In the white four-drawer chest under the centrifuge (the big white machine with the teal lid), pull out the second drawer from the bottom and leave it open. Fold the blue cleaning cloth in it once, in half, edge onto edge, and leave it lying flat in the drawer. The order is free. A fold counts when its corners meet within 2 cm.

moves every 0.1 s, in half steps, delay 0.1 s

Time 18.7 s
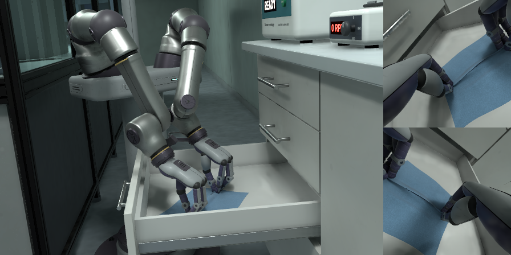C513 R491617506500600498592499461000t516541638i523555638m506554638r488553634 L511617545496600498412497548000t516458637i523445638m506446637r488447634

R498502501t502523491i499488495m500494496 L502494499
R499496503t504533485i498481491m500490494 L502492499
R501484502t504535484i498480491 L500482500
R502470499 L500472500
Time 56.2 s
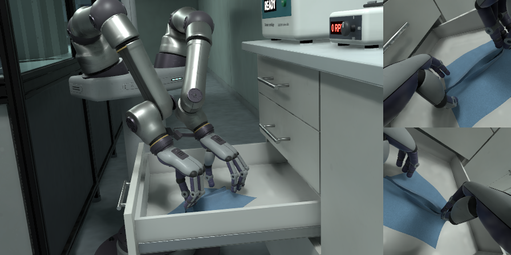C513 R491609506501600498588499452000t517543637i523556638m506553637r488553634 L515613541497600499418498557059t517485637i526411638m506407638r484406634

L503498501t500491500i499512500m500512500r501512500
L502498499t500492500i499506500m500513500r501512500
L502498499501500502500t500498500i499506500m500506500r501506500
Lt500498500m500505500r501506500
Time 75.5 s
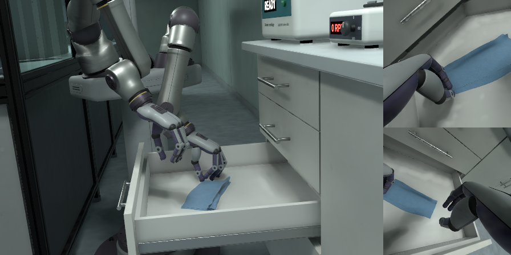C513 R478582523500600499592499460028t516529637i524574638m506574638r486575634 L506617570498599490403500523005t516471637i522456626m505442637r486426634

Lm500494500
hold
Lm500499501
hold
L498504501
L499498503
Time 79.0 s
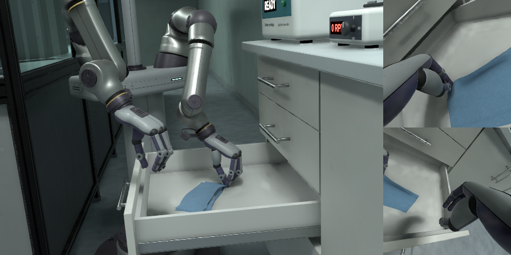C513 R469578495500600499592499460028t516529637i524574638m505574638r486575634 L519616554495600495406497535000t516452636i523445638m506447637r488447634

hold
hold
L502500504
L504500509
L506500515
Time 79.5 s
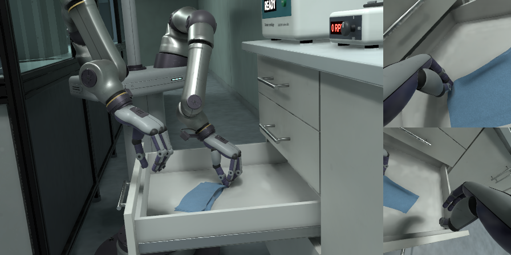C513 R469578495500600499592499460028t516529637i524574638m505574638r486575634 L519616555495600495406497535000t516452636i523445638m505447637r488447634

L508498518
L507490517
L505484511
L497474499
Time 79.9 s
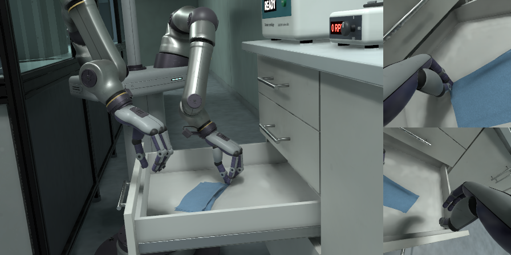C513 R469578495501600499592499460028t516529637i524574638m506574638r486575634 L521614558495600495406497535000t516452636i523445638m505447637r488447634

L493466488
L492468486
L494478490
L495490493i499518492m500506496r500496500
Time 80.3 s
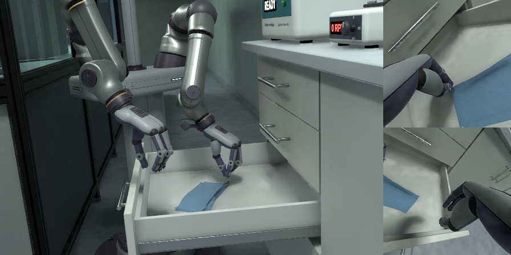C513 R469578495500600499592499460028t516529637i524574638m506574638r486575634 L519608556495600495406497535000t516452636i523445638m506447637r488447634

hold
hold
L500500500i499518491m500507496r500499500
L499500498
L494500485
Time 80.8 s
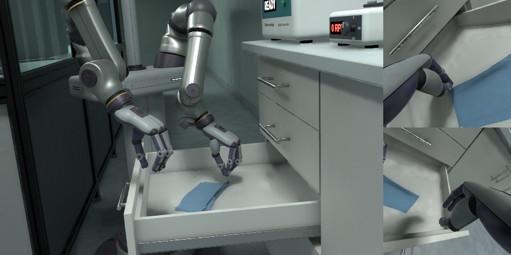C513 R469578495500600499592499460028t516529637i524574638m506574638r486575634 L519608555495600495406497535000t516452635i523444638m505446637r488443634

L487500469498502501500
L479498448
L473496433496500502500
L468498429497500503500
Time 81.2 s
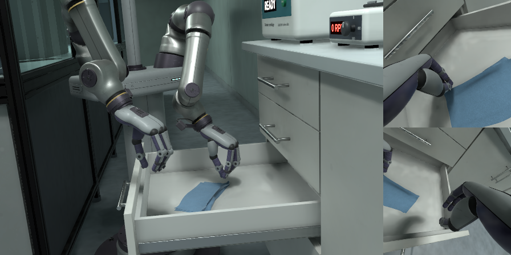C513 R469578495500600499592499460028t516529637i524574638m506574638r486575634 L515607547495600494407497536000t516452635i523444638m506446637r488443634

L468500429497502503500
L471506436496502502500
L476514447
L484522467
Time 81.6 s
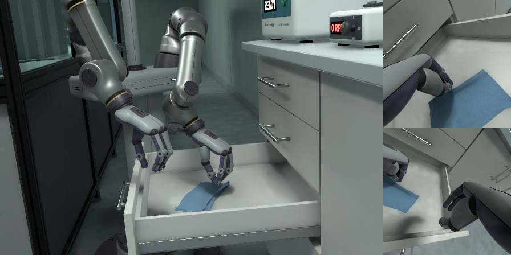C513 R469578495500600498592499460028t516529637i524574638m505574638r486575634 L509608534493600493407496536000t516452635i523444638m506446637r488443634

L491526484
L498526494
L502526499
L503520501i498519492m500509496r500504500
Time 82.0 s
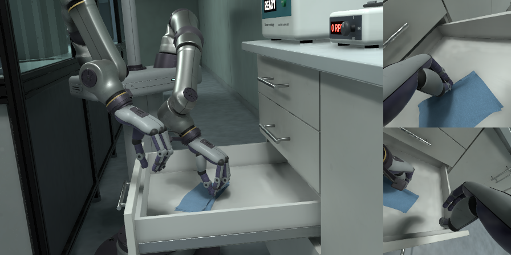C513 R469578495500600498592499460028t516529637i524574638m505574638r486575634 L507613529493599492407497536000t516452635i523444638m506446637r488443634

L500516500
L502508499
hold
L499494503
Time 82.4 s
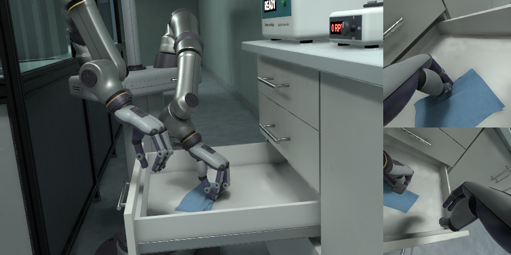C513 R469578495500600499592499460028t516529637i524574638m506574638r486575634 L507616529493599492407497536000t516452636i523444638m506447637r488447634

L499484503
L500470506
L502462514
L500454530
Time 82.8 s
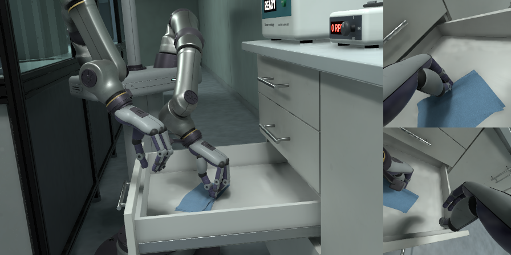C513 R469578495501600499592499460028t516529637i524574638m506574638r486575634 L507612530493599492407497536000t516452636i523444638m505447637r488447634

L498450542
L498458538
L498472527t503480491i499514493m500505496r500496500
L500486515
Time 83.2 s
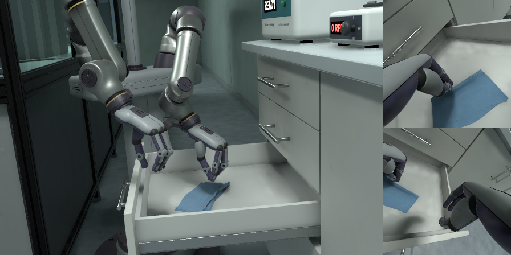C513 R469578495501600499592499460028t516529637i524574638m505574638r486575634 L507602538493599491407497536000t516452636i523444638m506447637r488447634

Lt504478490i499515493
Lt504473487i499518492m500507496
hold
L499498503t504474487m500507496
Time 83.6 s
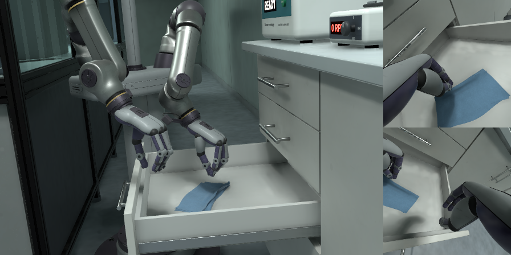C513 R469578495500600499592499460028t516529637i524574638m505574638r486575634 L507601539493599492407497536000t516451635i523444638m506446637r488443634

L496492510t503488494i500507496m500497499r499492501
L493482520502502499500t501515501i502483501m500483501r498481502
L488466535502506499500t501529502i503471500m500471501r497469501
L484452550504508498500t501534502m500470501r498478499
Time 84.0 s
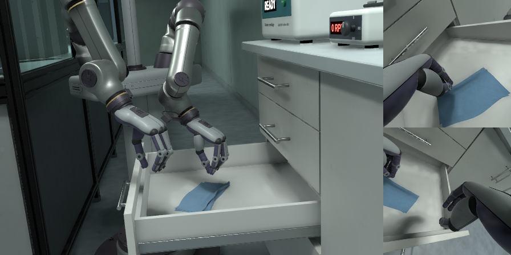C513 R469578495500600499592499460028t516529637i524574638m506574638r486575634 L506599542494600492407497537002t517455635i524436639m505436637r487431635

L483444559506508498500t500525501i502483499
L482442561506510498500i501492499m500491500r499494499
L482444561506510498500m500497500
L481448558506508498500
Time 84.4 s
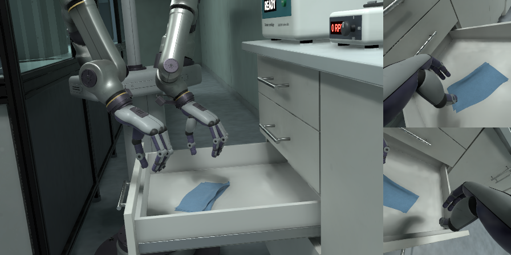C513 R469578495501600499592499460028t516529637i524574638m505574638r486575634 L502587555494600495410497544057t517485637i526412638m505411638r485412634

L485460543506506498500t500501500
L492474527
L497488514
hold
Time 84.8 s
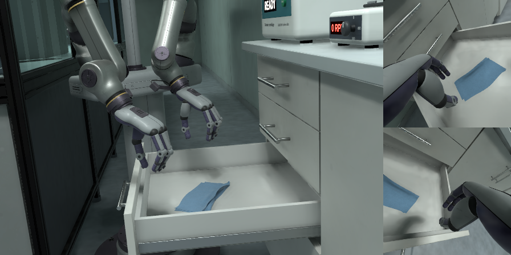C513 R469578495501600499592499460028t516529637i524574638m506574638r486575634 L500579564496600498412497547059t517487637i526411638m505410638r485410634

hold
hold
hold
hold
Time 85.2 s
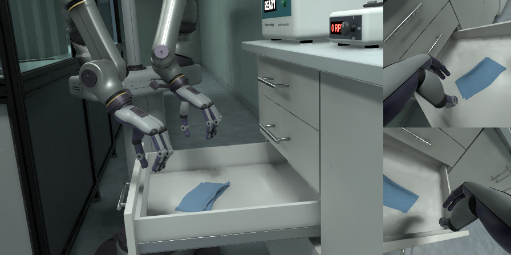C513 R469578495500600499592499460028t516529637i524574638m505574638r486575634 L500579564496600498412497547059t517487637i526411638m506410638r485410634

hold
hold
hold
hold
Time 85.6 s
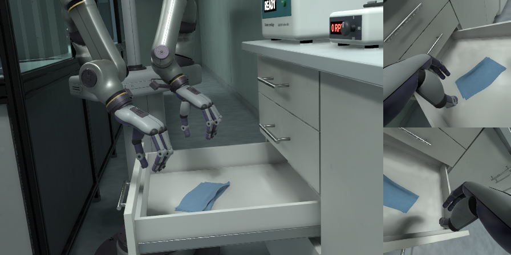C513 R469578495500600499592499460028t516529637i524574638m506574638r486575634 L500579564496600498412497547059t517487637i526411638m506410638r485410634

hold
hold
hold
hold
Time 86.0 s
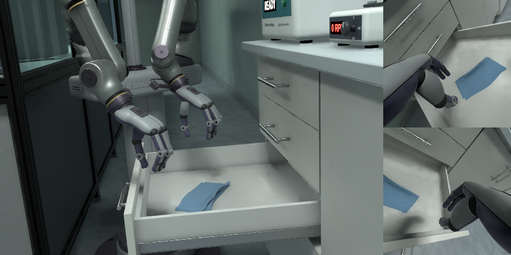C513 R469578495500600499592499460028t516529637i524574638m505574638r486575634 L500579564496600498412497547059t517487637i526411638m505410638r485410634

done
